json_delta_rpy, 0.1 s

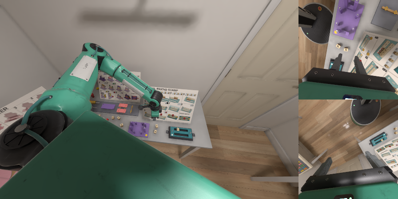R 406 -411 494, 0 0 -100, 0 100 0, 110. L 447 174 172, 0 0 -100, 87 49 0, 40. Base. Head 29 52. Camera 121 35 819, 54 30 -79, 48 -88 0

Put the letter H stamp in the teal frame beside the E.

{"left": {"position": {"x": -5.4, "y": 19.3, "z": 2.8}, "rotation": {"roll": -0.1, "pitch": -0.1, "yaw": 0.6}}}
